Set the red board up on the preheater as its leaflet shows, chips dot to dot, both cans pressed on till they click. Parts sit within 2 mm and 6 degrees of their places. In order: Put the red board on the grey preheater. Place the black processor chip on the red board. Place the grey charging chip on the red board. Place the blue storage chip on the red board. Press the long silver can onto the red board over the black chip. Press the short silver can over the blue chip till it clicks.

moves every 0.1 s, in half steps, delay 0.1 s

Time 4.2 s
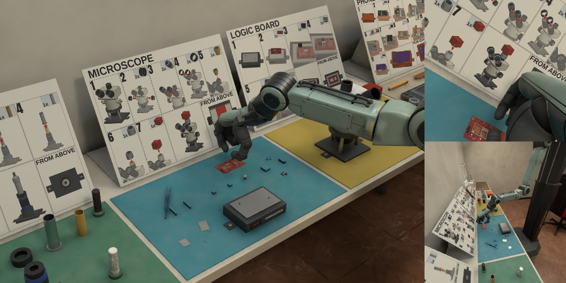C532 R515687527494600495444501583007t522537629i524575630m508552590r487548579e611622462

hold
R499514498500498500500
R497528499500496500500
R497530499
R497524499500498500500
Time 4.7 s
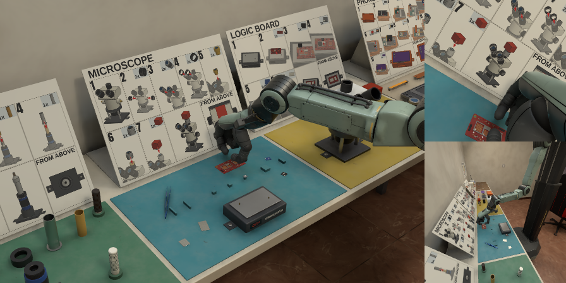C532 R514691527494600495443501582007t522537629i524575630m508552590r487548579e611622462

R500520500
R502516499
R500512500
R500510500
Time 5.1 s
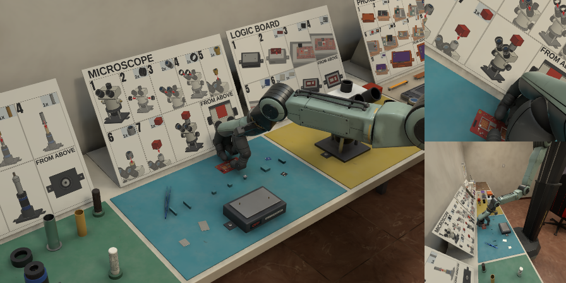C532 R514695527494600495442501582007t522537629i524575630m508552590r487548579e610622463

R500506500
hold
Rt500502500i500499500
Rt500505500i500496500
hold
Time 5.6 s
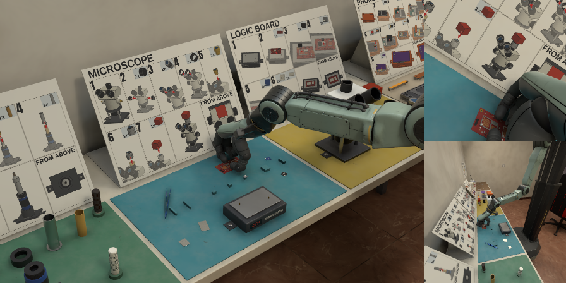C532 R514696527494600495442501582007t522538628i524575630m508552590r487548579e610622463

Rt500499500i500496500
Ri500499500
Rt500500499m500500499r500501499
Rt500502499i500499499m500499496r500500497
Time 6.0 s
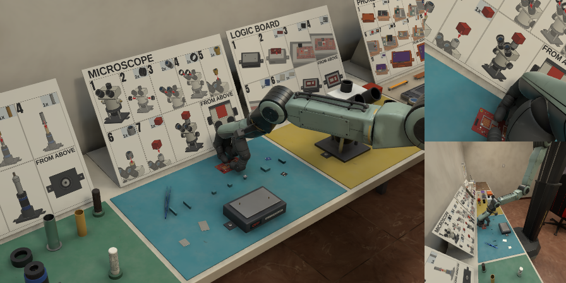C532 R514696527494600495442501582003t522539628i524571630m508552590r487548579e610622463

Rt500503499i500498499r500500496
R500498500m500500496
R500492500m500500496r500500497
R500486500m500500496r500501497
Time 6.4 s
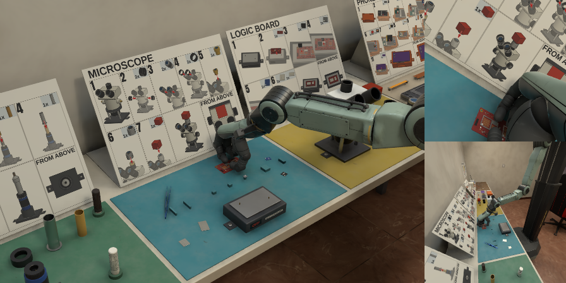C532 R514696527494600495442501582003t522540628i524572630m508552585r487548575e610622463

R500482500m500500497
R500480500m500501498r500501498
R498478501
R500486500
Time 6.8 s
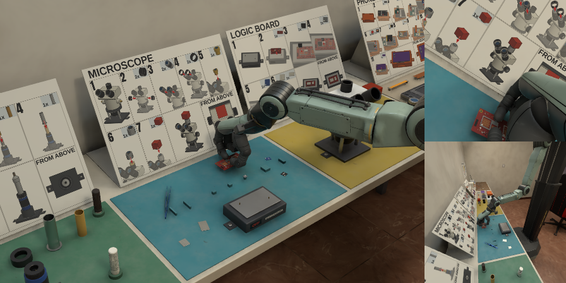C532 R514692527494600495442501582003t522540628i524572630m508552581r487549572e611622462

hold
hold
hold
R505488478
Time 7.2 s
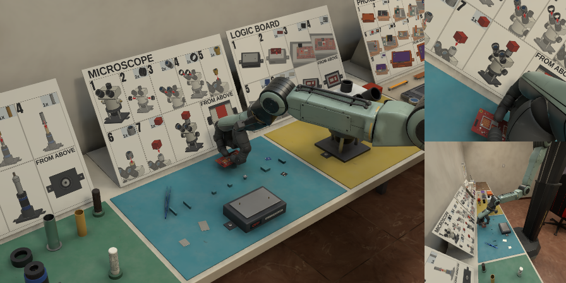C532 R514691527494600495442501582003t522540628i524572630m508553581r487550572e611622462

R514476451
R523478427501502502500
R526484410499504503500
R527486403
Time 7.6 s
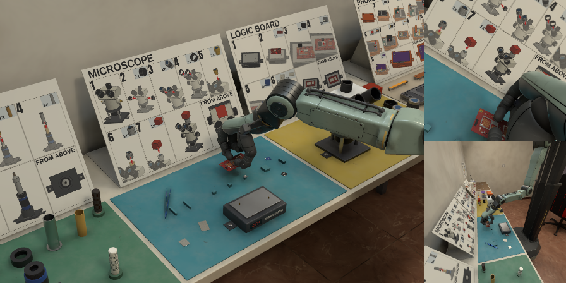C532 R518686512493600495443500582003t522540628i524572630m508553581r487550572e620625454

R525488404498502501500
R525488404498502501500
R526488406498502501500
R524494414498502501500
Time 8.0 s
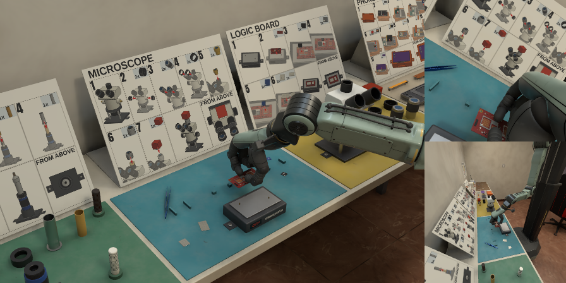C532 R523683491492600496445499584003t522540628i524572630m508553581r487550572e632626448

R522500425498502501500
R515508448
R506514472
R503514486
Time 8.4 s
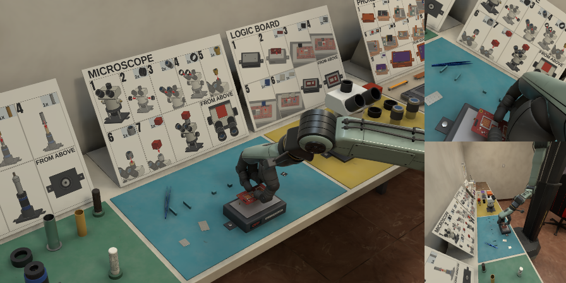C532 R526684480491599496446499584003t522540628i524572630m508553581r487550572e637626447

R500508493
R500504496
hold
hold
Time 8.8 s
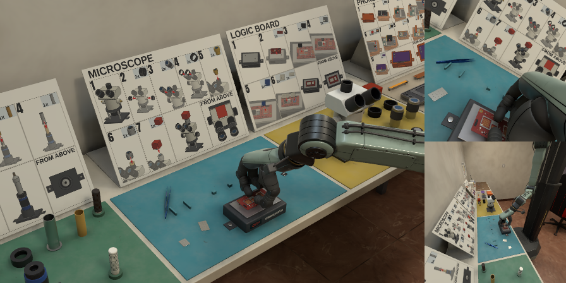C532 R526685478491599495446499584003t522540628i524572630m508553581r487550572e638626447

hold
R503502501500498500500
R506502501500496500500
R503504501
R500506500
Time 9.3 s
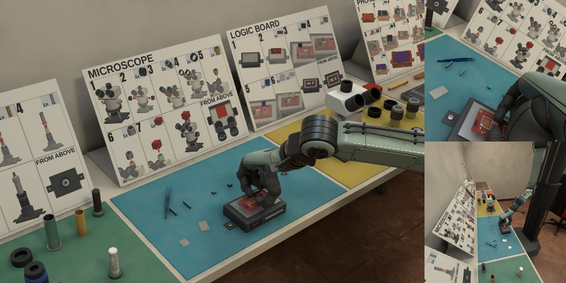C532 R527686478491599495444499583003t522540628i524572630m508553581r487550572e639626446

R498506501
R498504501
R500504500
R502504499
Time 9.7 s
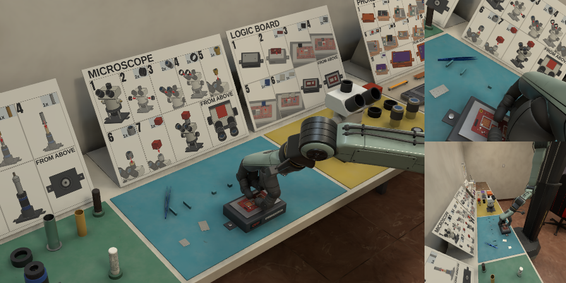C532 R527687478491599495444499583003t522540628i524572630m508553581r487550572e638626446

hold
hold
R500500500i500498500m500500499
Rt500501500i500499500m500500499
